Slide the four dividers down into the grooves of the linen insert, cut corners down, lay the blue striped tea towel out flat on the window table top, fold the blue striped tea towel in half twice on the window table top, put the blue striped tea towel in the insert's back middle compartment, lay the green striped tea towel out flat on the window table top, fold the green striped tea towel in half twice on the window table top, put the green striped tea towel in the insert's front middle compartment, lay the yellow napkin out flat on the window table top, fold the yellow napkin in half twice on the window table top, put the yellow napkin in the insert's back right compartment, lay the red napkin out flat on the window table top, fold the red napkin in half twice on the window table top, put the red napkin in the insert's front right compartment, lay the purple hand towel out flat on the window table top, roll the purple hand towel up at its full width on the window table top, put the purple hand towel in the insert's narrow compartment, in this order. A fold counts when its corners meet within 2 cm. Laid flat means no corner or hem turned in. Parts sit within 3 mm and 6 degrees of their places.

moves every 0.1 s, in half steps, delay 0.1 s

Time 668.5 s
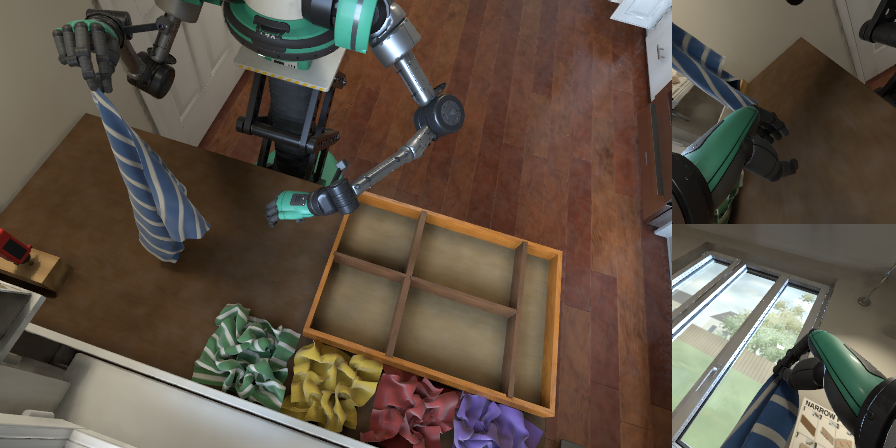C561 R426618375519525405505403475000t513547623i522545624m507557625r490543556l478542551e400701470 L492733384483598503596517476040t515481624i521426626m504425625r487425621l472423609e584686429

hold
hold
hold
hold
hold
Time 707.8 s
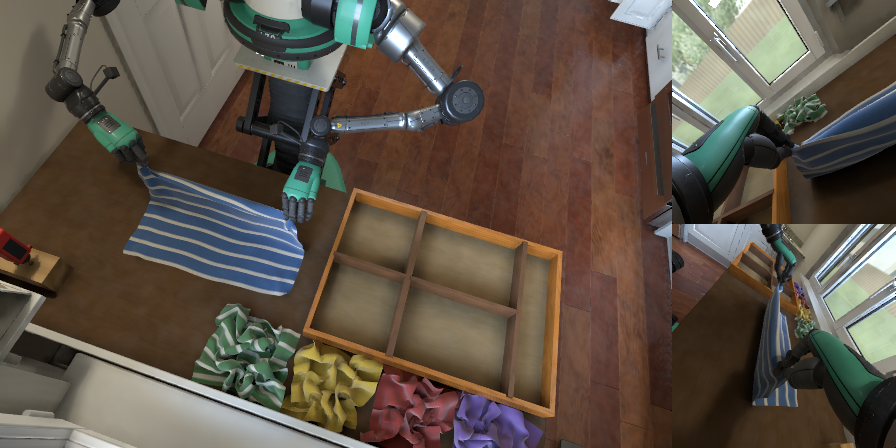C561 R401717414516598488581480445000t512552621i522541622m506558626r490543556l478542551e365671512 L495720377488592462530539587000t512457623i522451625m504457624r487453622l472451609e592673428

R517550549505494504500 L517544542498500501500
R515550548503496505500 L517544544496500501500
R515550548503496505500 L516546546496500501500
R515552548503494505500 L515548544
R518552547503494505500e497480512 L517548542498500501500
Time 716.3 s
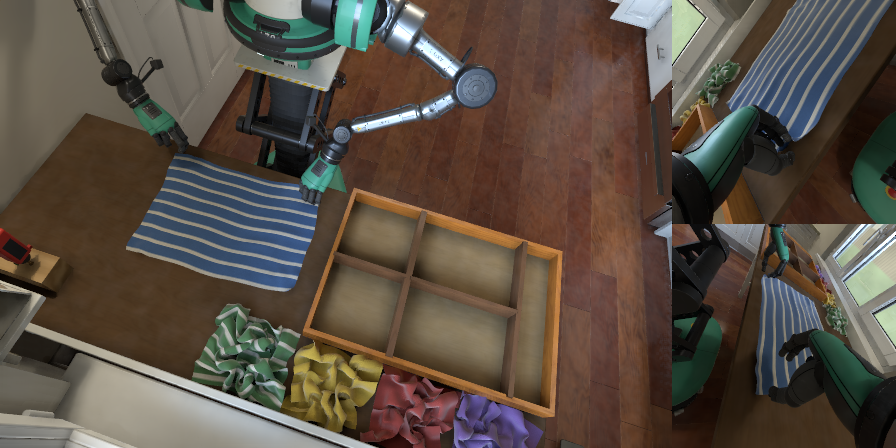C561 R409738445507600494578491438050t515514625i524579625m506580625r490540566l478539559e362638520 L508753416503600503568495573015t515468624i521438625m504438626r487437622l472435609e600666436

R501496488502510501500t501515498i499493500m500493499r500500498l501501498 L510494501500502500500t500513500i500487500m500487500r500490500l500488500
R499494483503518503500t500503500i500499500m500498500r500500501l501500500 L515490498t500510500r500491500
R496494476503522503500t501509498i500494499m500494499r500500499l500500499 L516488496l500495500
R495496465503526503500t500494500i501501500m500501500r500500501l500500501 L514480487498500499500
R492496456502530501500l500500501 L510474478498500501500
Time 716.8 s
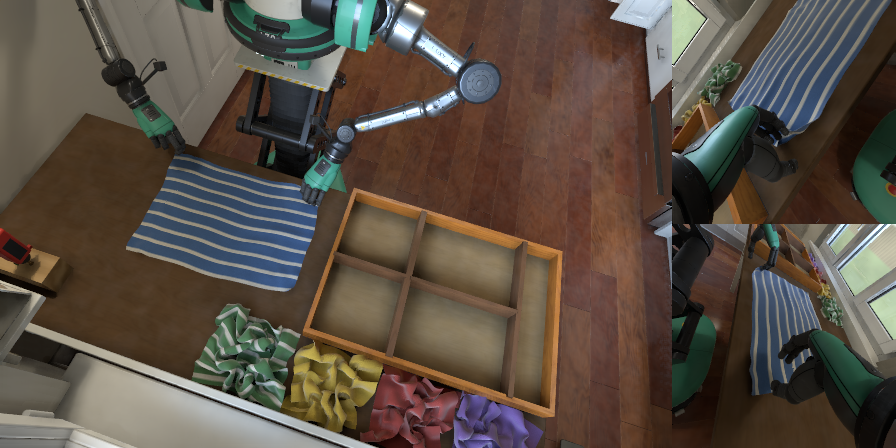C561 R408738442505600495571493430035t515524624i523574625m506574625r490540565l479539559e362639520 L510752416503600503569495572041t515481624i521425625m504425625r487425622l472423609e602663438

R488498447502532501500t499493501m500503501 L507468469497500503500
R483500441501532502500 L500468463497500503500
R482500439501532502500 L494468455495498503500
R483500437501532502500 L489474449497494503500
R483502437501532502500 L483482437498488501500
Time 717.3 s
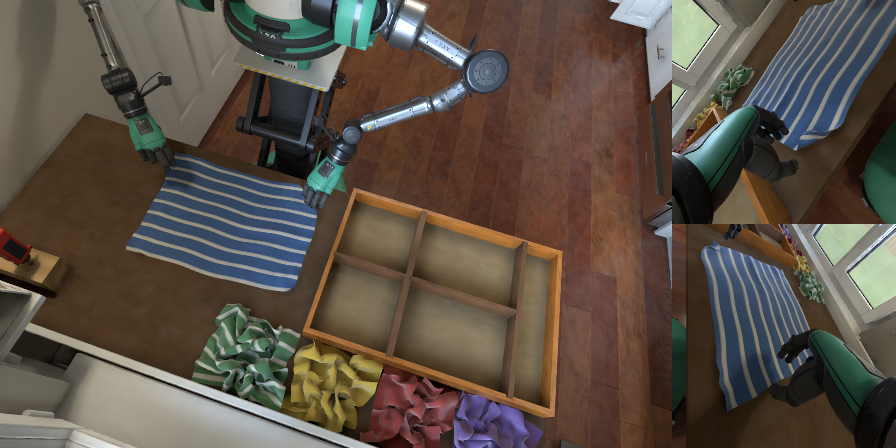C561 R405737428503600497549496413042t515518624i524575625m506576625r490540566l479539560e363658523 L511744407501600500569499573042t515482624i521424625m504424625r487424622l472422609e603658438

R483506435501532502500 L476492431500484500500
R486506434500532500500 L471496427500482500500
R488506434500532500500 L471496427498480501500e467534462
R487506436500530500500 L473496428498480501500e465528461
R485508435501530502500 L475494426498480499500e464528465
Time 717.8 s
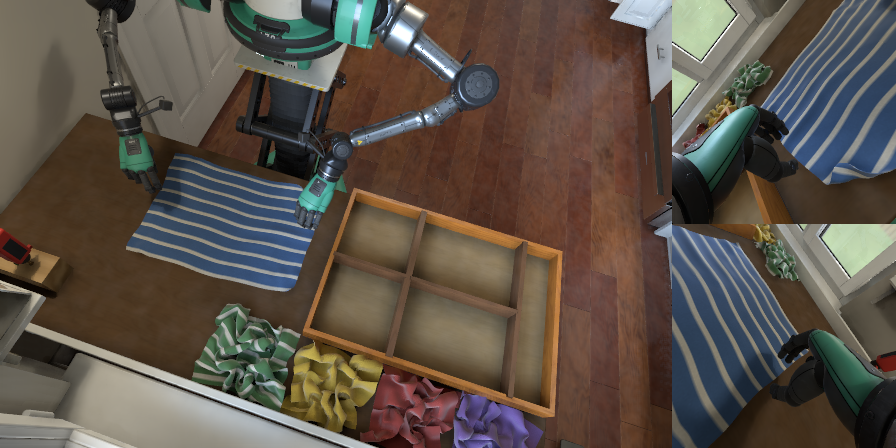C561 R401739411502600498522497403042t515518624i524575625m506576626r490540566l479539560e371682517 L505742390500600500558500582042t515482624i521424625m504424625r487424622l472422609e598665431

R485506435501532502500 L474494424500480500500
R485506435499532502500 L471496425500480500500
R483506435499530502500 L473496428498480499500
R482506432499530502500 L472496430498480499500
R482510431502532501500 L473502428498482499500
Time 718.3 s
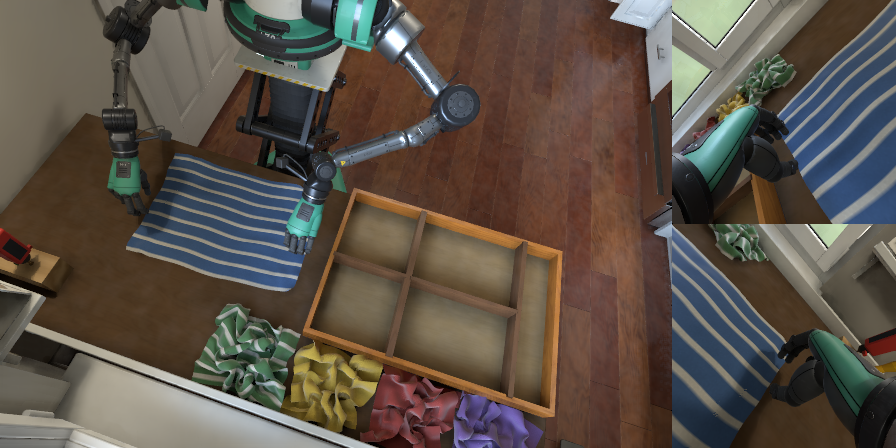C561 R396741395500600499494499400042t515518624i524575625m506576626r490540566l479539560e379695503 L498741371500600500542500591042t515482624i521424625m504424625r487424622l472422609e587672422

R484514431502530501500 L473506426498486501500
R484518437499522502500 L477514433498492501500e456514473
R485522450499516502500 L482520445500496500500
R487520465499510502500 L488518461
R492514477498506501500 L491510474
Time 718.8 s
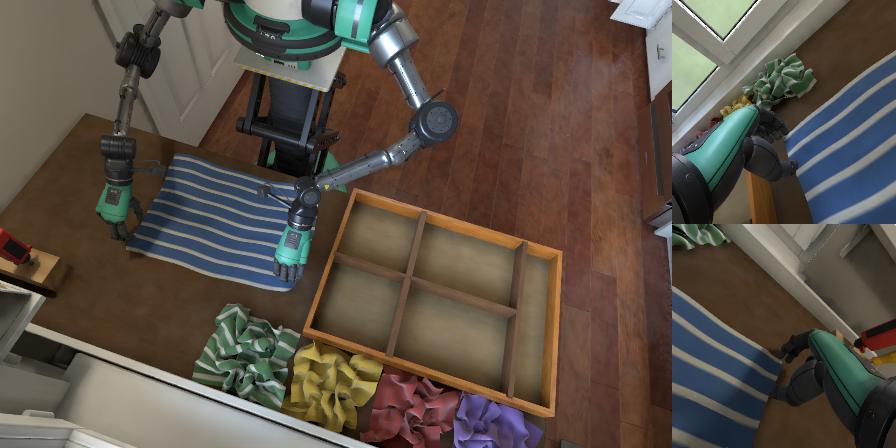C561 R392745378500600500472500404042t515518624i524575625m506576626r490540566l479539560e388700486 L492744353500600500532500595042t515482624i521424625m504424625r487424622l472422609e575677415

R497506489498504501500 L496504486
hold
R500498500500500500500
hold
hold
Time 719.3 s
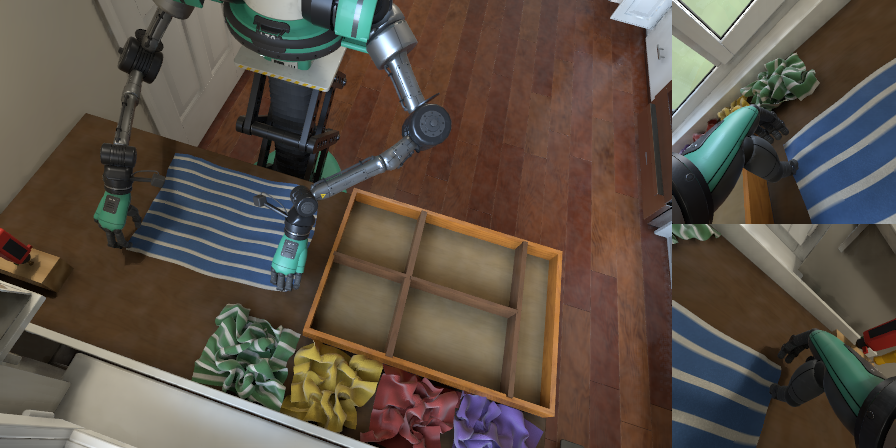C561 R391747375500600499469499405042t515518624i524575625m506576626r490540566l479539560e390701483 L491745349500600500532500595042t515482624i521424625m504424625r487424622l472422609e572678413

hold
R499500502
R498500501
R498498501
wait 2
R500500500 L499498504t500498500m500501500r500501500l500501500
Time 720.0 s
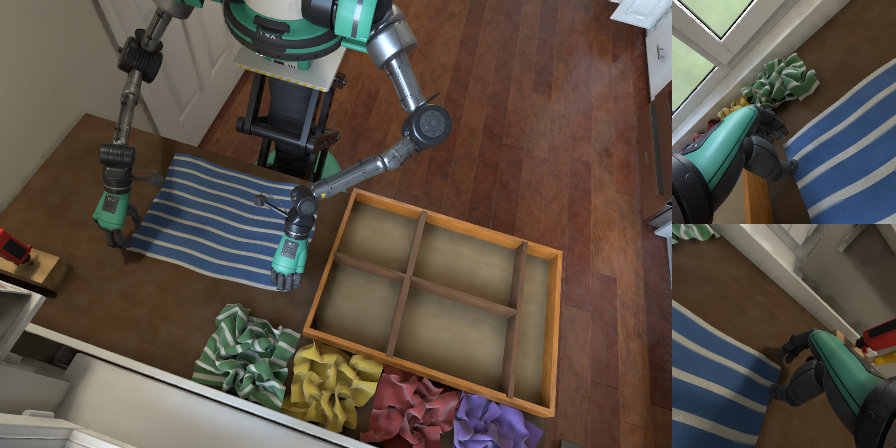C561 R391746375500600499469499405042t515518624i524575625m506576626r490540566l479539560e389700483 L491745349500600499532500595042t515482624i521424625m504424625r487424622l472422609e572678413

L502496515500504500500t500492500i500505500m500506500r500507500l500506500
L504494530500510500500t500487500i500511500m500512500r500512500l500512500
L508492546500518500500i500511500m500511500r500508500l500511500
L508488558500522500500t500496500i500505500m500506500r500506500l500505500
L508484573500526500500t500501500m500501500l500502500
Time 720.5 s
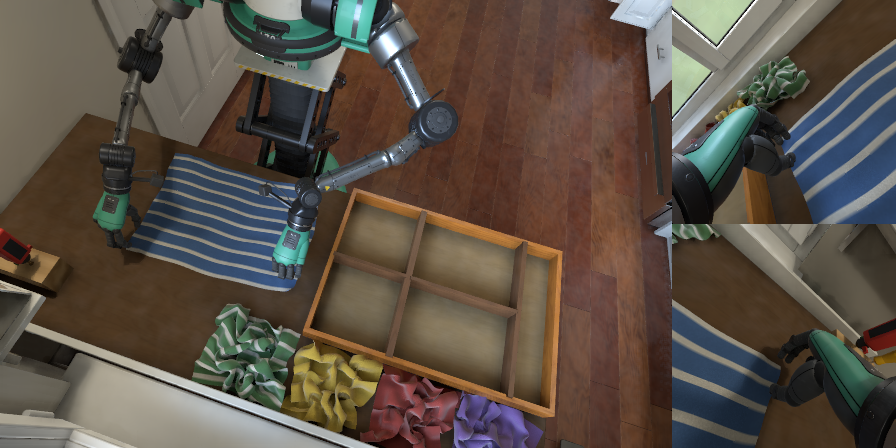C561 R391747375500600499469499405042t515518624i524575625m506576626r490540566l479539560e389700483 L492744357500600499541501591019t515470624i521435625m504436626r487435622l472434609e576677415

L508484583500530500500t501495498i500502499m500502499
L506488587502532501500t500499500i500502500m500501500
L507496585502532499500t500497500m500502500e538474521
L508502583502532499500t501492498i500504499m500503499e532474519
L508506581502532499500t500501500i500501500m501500500
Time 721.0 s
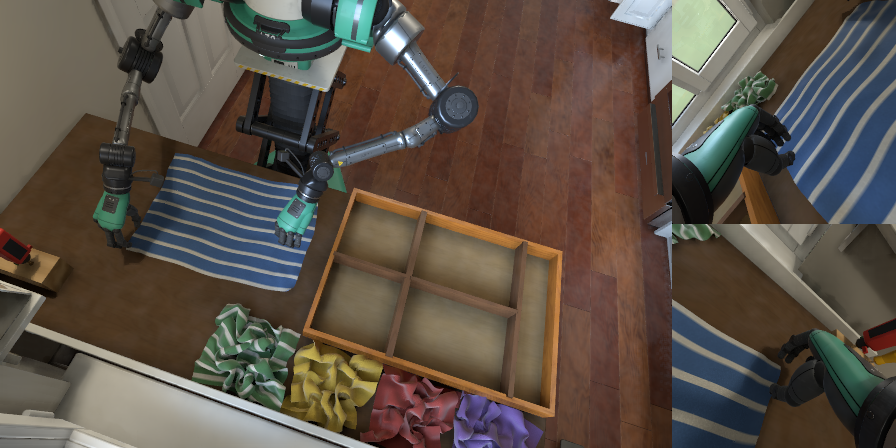C561 R391747375500600499469499405042t515518624i524575625m506576626r490540566l479539560e389700483 L493741378501600499563500577014t515467624i521437625m504438625r487437622l472435609e587672422

L510510582504532499500
L510510582502530499500m500498501
L509508571502526499500
L506506558502522499500
L504502543502516499500
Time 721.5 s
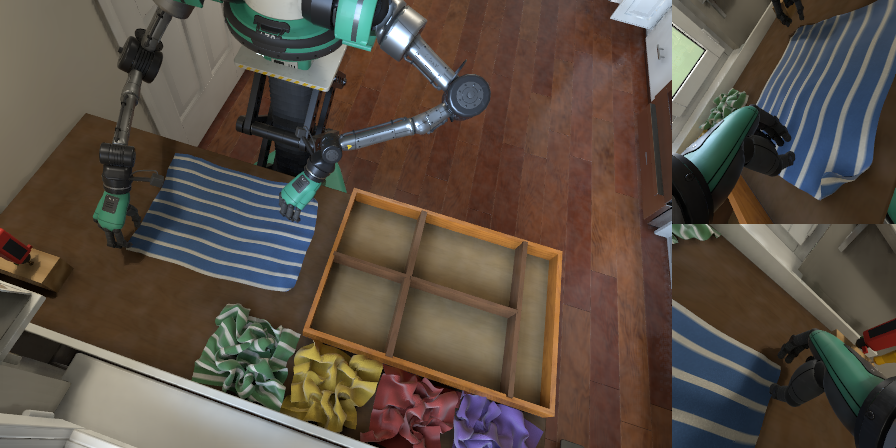C561 R391746375500600499469499405042t515518624i524575625m506576626r490540566l479539560e390700483 L496743398502600500581499558016t515469624i521438625m504438626r487437622l472435609e594667427

L502500530502512499500
L502500515
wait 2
L500500500
Lt500498500i500502500m500504499r500504500l500503500
L499506502t500496500i500504500m500506499r500506500l500505500
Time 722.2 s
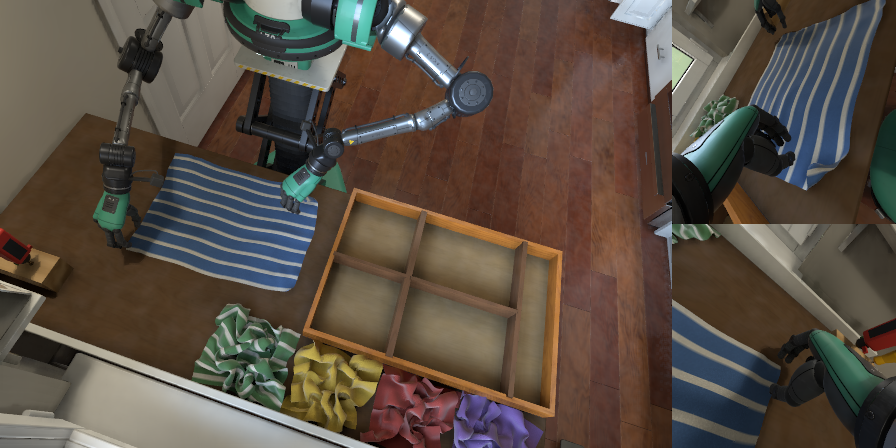C561 R391746375500600499469499405042t515518624i524575625m506576626r490540566l479539560e390700483 L496744403502600501585497553016t515469624i521438625m504438626r487437622l472435609e595666429

L499512502t500496500i500504500m500505500l500505500
L501520502499502502500t500496500i500504500l501504500
L503526503i500501500
L503532505499500502500t501490497i500505498m500503499
L503532505t500499500i500501500m500501500
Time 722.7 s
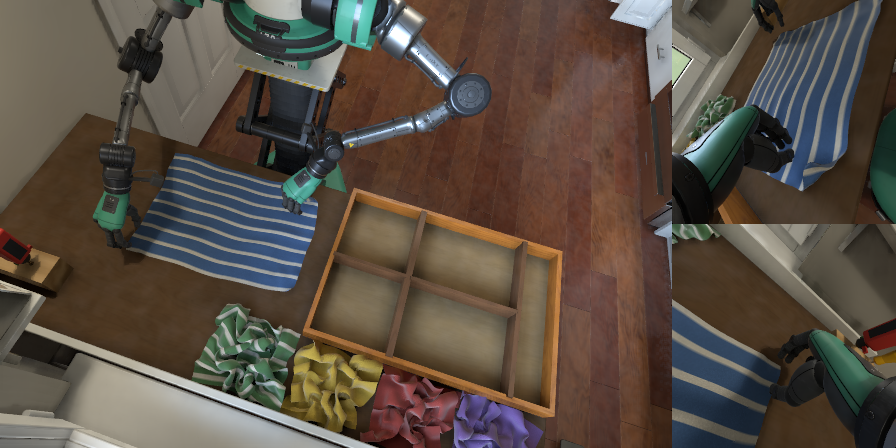C561 R391746375500600499469499405042t515518624i524575625m506576626r490540566l479539560e390700483 L497747404502600501586498552005t515464624i521443625m504443625r487443622l473441609e595668429

L507530510t500495498i500503499m500502499
L515524515t499504501i500499501m500499500
L522514519
L528504520t500504502
L531500523
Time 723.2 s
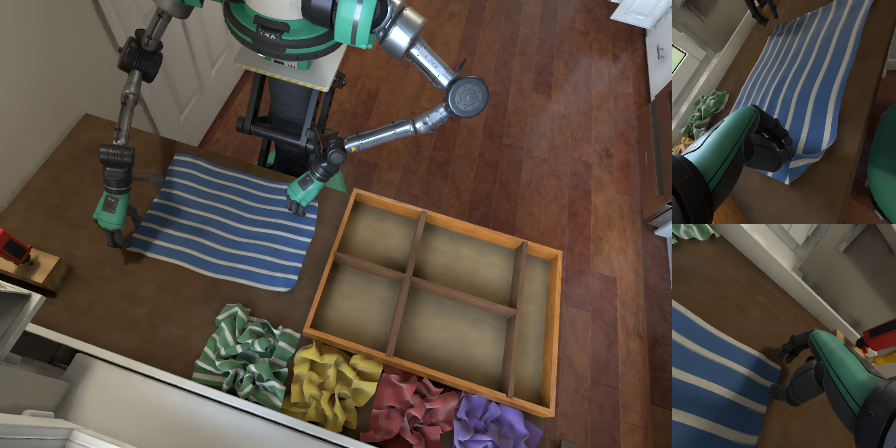C561 R391747375500600499469499405042t515518624i524575625m506576626r490540566l479539560e390700483 L499754406501600501585498552002t515461623i521444625m504444625r487443622l473441609e596669431

L529500523
L529500523
L529498521
L531498521
L529500523
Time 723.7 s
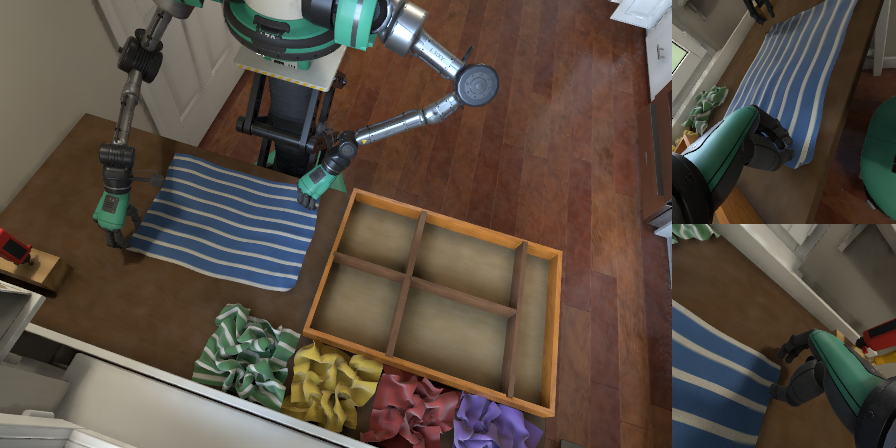C561 R391747375500600499469499405042t515518624i524575625m506576626r490540566l479539560e390700483 L507754412501600501585499552004t515463625i521444625m504444625r487443622l473441609e601664436

L528502525
L528502525
L526500520
L522500517
L515500513
